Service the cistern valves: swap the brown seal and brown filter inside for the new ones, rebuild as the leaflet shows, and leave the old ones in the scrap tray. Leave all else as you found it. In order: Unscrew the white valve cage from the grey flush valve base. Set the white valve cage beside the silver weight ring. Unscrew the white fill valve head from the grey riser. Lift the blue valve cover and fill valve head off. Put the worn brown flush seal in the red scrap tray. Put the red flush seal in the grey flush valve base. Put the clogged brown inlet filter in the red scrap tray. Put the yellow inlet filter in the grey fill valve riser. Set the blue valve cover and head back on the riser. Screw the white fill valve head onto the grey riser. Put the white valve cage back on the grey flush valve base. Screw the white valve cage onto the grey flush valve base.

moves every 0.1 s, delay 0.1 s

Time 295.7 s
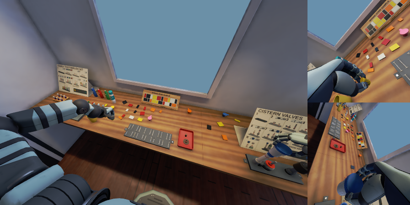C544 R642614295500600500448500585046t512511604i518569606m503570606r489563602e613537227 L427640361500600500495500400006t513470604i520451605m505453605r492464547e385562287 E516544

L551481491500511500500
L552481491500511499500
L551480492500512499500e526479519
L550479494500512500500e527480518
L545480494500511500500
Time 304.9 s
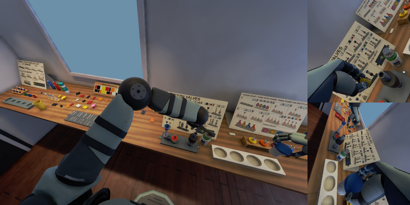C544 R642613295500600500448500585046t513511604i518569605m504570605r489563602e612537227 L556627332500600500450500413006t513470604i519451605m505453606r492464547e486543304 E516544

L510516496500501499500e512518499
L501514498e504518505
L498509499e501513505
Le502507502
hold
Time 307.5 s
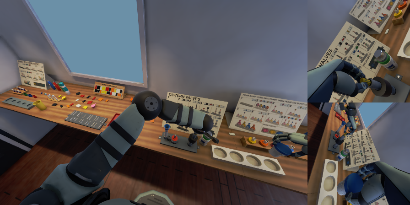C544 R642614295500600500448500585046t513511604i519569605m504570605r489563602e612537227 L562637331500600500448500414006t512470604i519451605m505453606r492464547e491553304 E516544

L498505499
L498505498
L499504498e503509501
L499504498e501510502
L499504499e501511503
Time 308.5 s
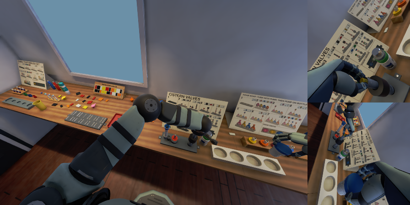C544 R642614295500600500448500585046t513511604i519569605m504570605r489563602e611537227 L562641331500600500448500414006t512471604i519451605m505453606r492464547e491558306 E516544

Lt500500499i500501500m500501500
Lt500501500i500499500m500499500
hold
Lt499500500i500499500m500498500
Lt500501500i500499500
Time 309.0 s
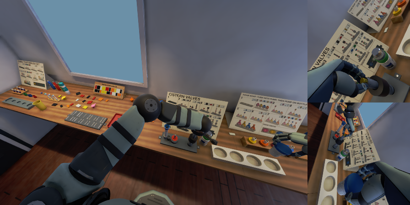C544 R642614295500600500448500585046t513511604i519569605m504570605r489563602e611537227 L562641331500600500448500414009t512473605i520450605m505452605r492464547e491558306 E516544

Lt500505500i499495500m500493501
Lt500508500i500489500m500486501r500501504
L499500499t501507500m500485500
Li501495500m500487500r500501505
Li500501500m500498500r500501504
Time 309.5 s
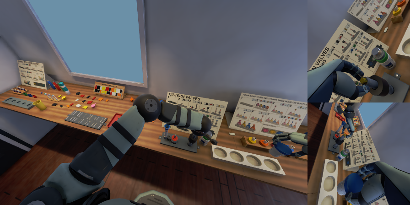C544 R642613295500600500448500585046t513511604i519569605m504570605r489563602e612537227 L562641331500600500448500414026t512479605i520440605m505441605r492465550e491558306 E516544

Li500502500m500503500r500501504
Rt502521496 L498497499
L498494499
L498490499
L499486500
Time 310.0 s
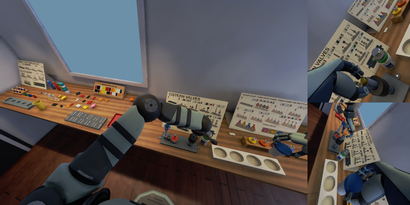C544 R642614295500600500448500585046t513511604i519569605m504570605r489563602e611537227 L562641331500600500448500414028t513481605i520441605m505440605r492466555e491557306 E516544

L499485500
L499487500
L499491499
hold
hold
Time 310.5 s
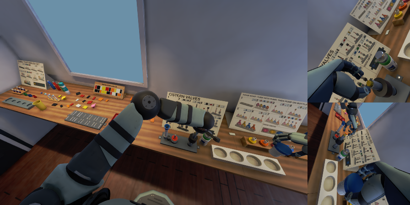C544 R642613295500600500448500585046t513511604i519569605m504570605r489563602e611537227 L563635331500600500448500414028t513481605i520441605m505440605r492466555e490554305 E516544

hold
hold
R490499501 L490497499
R479499505 L480496499
R467499512 L467496501500498500500
R457500518 L456498502
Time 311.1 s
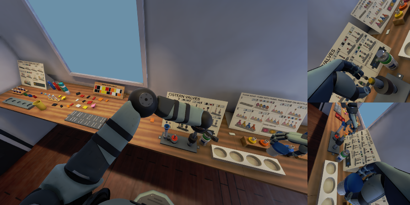C544 R638614297500600500448499585046t513511604i519569605m504570605r489563602e610535227 L559634332500600500448500414028t513481605i520441605m505440605r492466555e486552307 E516544

R453500521 L447499503500498500500
R452500523 L442501503500497500500
R452500522 L441501502500497500500e455494514
R452500520 L442500502500497501500e453496512
R452501520 L442499501
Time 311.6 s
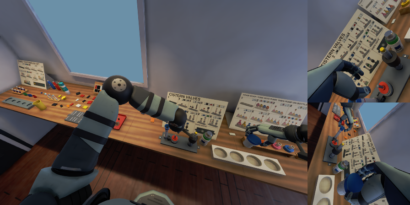C544 R615614308500600500448500585046t513511604i519569605m504570605r489563602e605528232 L533634333500600500452500412028t513481605i520441605m505440605r492466555e466546314 E516544

R452502521 L442498501500498500500
R451502521 L443498502500497500500
R450502520 L444498504500497500500
R449502520e486499525 L444498502500497500500
R449502521 L444498500
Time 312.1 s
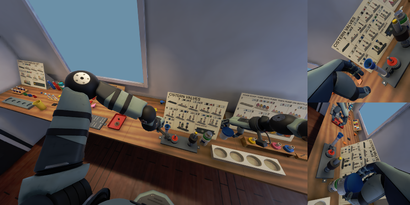C544 R591616319500600500448500585046t513511604i519569605m504570605r489563602e598525243 L504633335500600500456500410028t513481605i520441605m505440605r492466555e440543316 E516544

R451501521 L443499501499498501500e437511484
R455502519500499500500 L442500502499497501500e434517478
R464508515 L442500501500497500500
R474514509 L445499500501497500500
R487516503 L451501500
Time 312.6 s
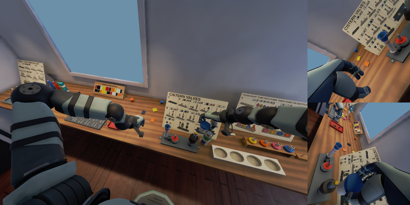C544 R567618330500600500447500585046t513511604i519569605m504570605r489563602e590525256 L474633336500600500461500408028t513481605i520441605m505440605r492466555e406550305 E516544

R497513500 L460505501500498500500
R502508499 L476510500
L490513499500499501500
L497509499
L500503500
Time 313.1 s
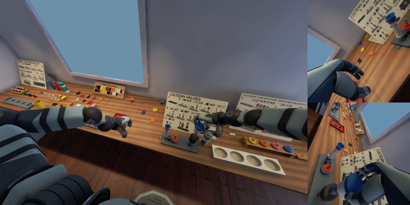C544 R564624332500600500447500585046t513511604i519569605m504570605r489563602e589528261 L457637337500600500463500407028t513481605i520441605m505440605r492466555e389561292 E516544

hold
hold
hold
hold
L502499499
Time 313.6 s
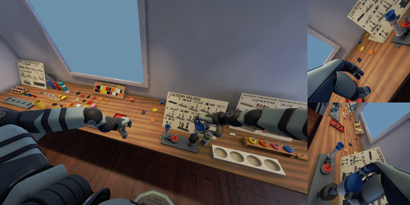C544 R564624332500600500447500585046t513511604i519569605m504570605r489563602e589528261 L456638337499600500464500407028t513481605i520441605m505440605r492466555e388561292 E516544

L503499498
R501500498
R501499498
R501499498
hold
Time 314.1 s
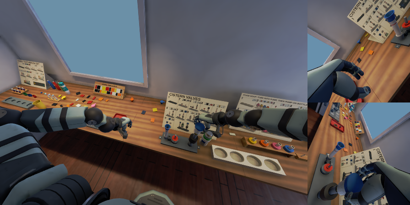C544 R564624331500600500447500585046t513511604i519569605m504570605r489563602e589528260 L457638337499600500464500407028t513481605i520441605m505440605r492466555e389561292 E516544

hold
R499501498
R498503497
R498504497
R499504498
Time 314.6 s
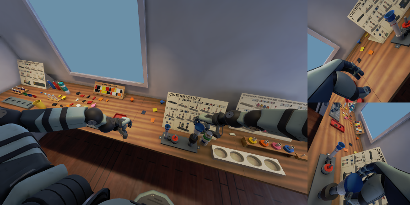C544 R564625331500600500447500585046t513511604i519569605m504570605r489563602e589528261 L457638337499600500464500407028t513481605i520441605m505440605r492466555e389561293 E516544

R499504498
R500504498
R500503499
R501503499
R500503499
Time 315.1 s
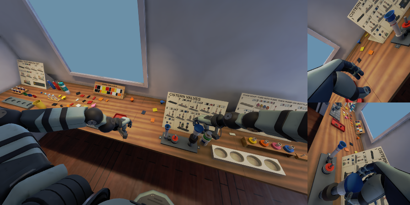C544 R563628331500600500447500585046t513511604i519569605m504570605r489563602e589529262 L457638337499600500464500407028t513481605i520441605m505440605r492466555e389561293 E516544

R500504498
R500504498t500520496m500492499r500500501
R500504498
R500504498
R500504498r500501500
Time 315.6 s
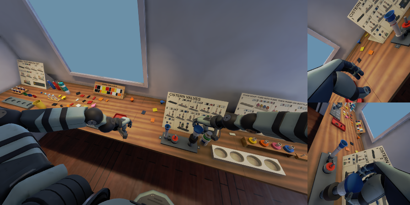C544 R563630331500600500447500585046t512511604i519569605m504570605r489564603e589531263 L457638337499600500464500407028t513481605i520441605m505440605r492466555e389561293 E516544

R500503498
hold
Ri499489499m500492499r501498499
hold
Rt502518497i499490499m500493499r500498499
R500500499500497500500t501508500i500496500m500497500r500499500
R500500499500494500500t500501500i500501500m500501500r500501501
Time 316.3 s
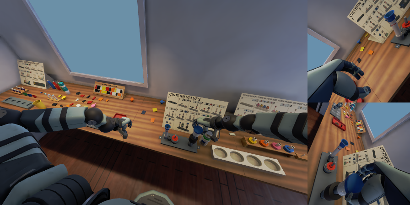C544 R563631331500600500447500585046t512511604i518569605m504570605r489564603e589531264 L457638337499600500464500407028t513481605i520441605m505440605r492466555e389561293 E516544

R500500499500494500500t499500500
Rt499500500i500501500m500501500r500502500
Ri500501500m500501500r500502500
Rt500499500i500502500m500502500r500503500
R501501500500498500500t500494500i500505500m500506500r500507500
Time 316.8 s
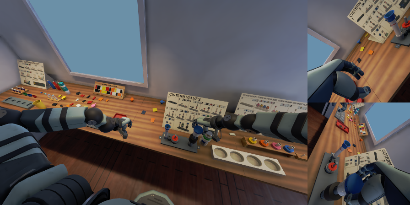C544 R563631331500600500441500581050t512508604i518571605m504572605r489566603e590532264 L457638337499600500464500407028t513481605i520441605m505440605r492466555e389561293 E516544

R501504500500494500500t501490500i500508500m500509500r500512499
R501507500500490500500t501489500i500508500m500508500r500512499
R501510499500486500500t501495500i499504500m500504500
R501512499500483500500t500499500m500500499
R501513499501481500500m500499500
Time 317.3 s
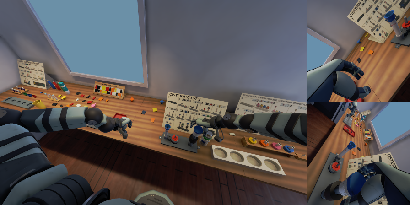C544 R563635331500600500429500570070t513498605i518579605m504581605r489580602e590535266 L457638337499600500464500407028t513481605i520441605m505440605r492466555e389561293 E516544

R501512499501483500500t500501500
R501510499500485500500
R500506499500477500500
R500502499500464500500
R500500499500455500500
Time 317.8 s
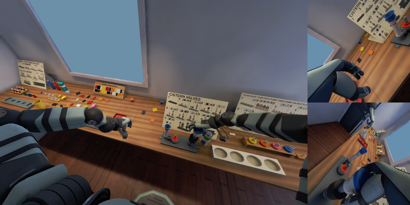C544 R564640331500600500408500538068t513499605i517579605m504580605r489580602e590543272 L457638337499600500464500407028t513481605i520441605m505440605r492466555e389561293 E516544

R500499499500453500500
R500499498500461500500t500504500i500497500m500496500r500496500
R500499498500472500500t500507500i500493500m500493500r500493500
R500500497500484500500t500510500i500490500m500490500r500490500
Rt500511500i500489500m500489500r500489500
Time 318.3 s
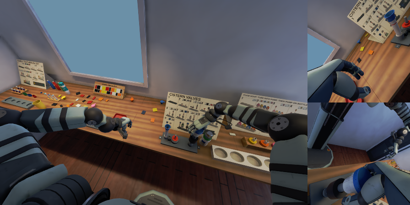C544 R564640331500600500404500471059t513503605i517575606m504575605r489575602e584554280 L457638337499600500464500407028t513481605i520441605m505440605r492466555e389561292 E516544

Rt500511500i500489500m500489500r500489500
Rt500510500i500490500
Rt500498500i500495500m500495500r500495500
R500499499t500501500m500499500r500495500
Rt501519496i500490498m500495499r500495500
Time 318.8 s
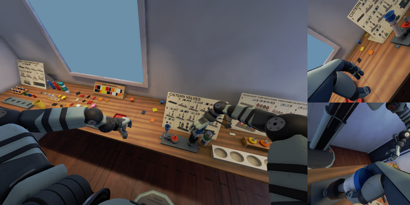C544 R564640331500600500405500469037t513512605i517562606m504562606r489562602e583555281 L457638337499600500464500407028t513481605i520441605m505440605r492466555e389561292 E516544

R500499499500501500500t503537487i500481494m500491496
R500499499500517500500t504541482i499477492m500489496
R499499499500539500500t504532487i499480493m500492497
R499498499500553500500t503523493i499485496m500495499e519472477
R499498499500557500500t502518495i500488497m500497499
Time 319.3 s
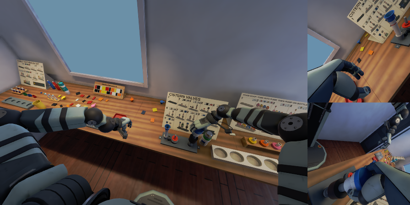C544 R564640331500600500400500505028t512519603i518560605m503559604r489558602e585551278 L457638337499600500464500407028t513481605i520441605m505440605r492466555e388561292 E516544

R499498499500558499500t502515497i499490498
R498498499500558499500t502512497i499492498m500498499
R498498499500558499500t502510499i499493499m500499500
R498498499500558500500t502511498i500492498
R498498499500555500500t503517496i500488497m500497499
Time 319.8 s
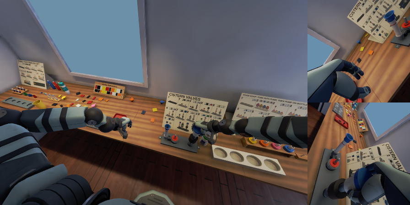C544 R564640331500600499455500589030t512517604i517561605m503560605r489558602e590538268 L457638337499600500464500407028t513481605i520441605m505440605r492466555e389561293 E516544

R499498500500552499500t503520495i500487497m501495499e467490514
R499498500500551499500t504524493i499483496m501491498r500498500
R499498500500551499500t504525493i499482496r500496500
R499498500500551499500t504524493
R499498500500554500500t504522494i499484496m500493498
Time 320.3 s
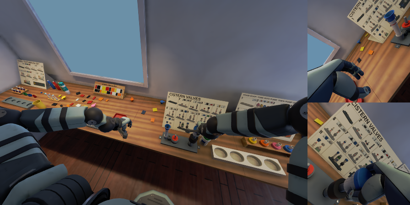C544 R564640331500600500545500589029t512518604i518560605m504559605r489555602e573533275 L457638337499600500464500407028t513481605i520441605m505440605r492466555e389561293 E516544

R499498500500554500500t503515497i499489498m500495499
R499498500500542500500t501505499i500497499m500499499r500501500
R499498500500526500500t500500499i501500500m500501500r500502500
R499498499500513500500t500499500i500501500
R500498499m500501500r500502500
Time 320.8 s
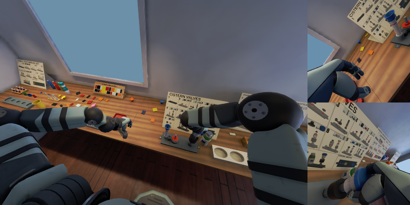C544 R564640331500600500592500539032t511516603i518562605m503561605r489555602e556539283 L457638337499600500464500407028t513481605i520441605m505440605r492466555e389561292 E516544

Rt501500500i500501500r500502500
R500500498500494500500t501498500i500503500m501503500r500504500
R500501498500474500500t501493501i500508500m501508500r500509500
R500501498499455500500i500509500m500509500r500512500
R501500498500447501500t501496501m500506500
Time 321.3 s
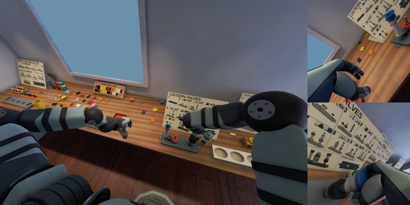C544 R564640331500600500581500559043t512512604i518568605m504566605r489562603e558538282 L457638337500600500464500407028t513481605i520441605m505440605r492466555e390561292 E516544

R501499498500447501500i500501500m499502500
R501499498500449500500e553496478
R501500498500449500500i500498500
R501500499500448501500
R501499500500445501500
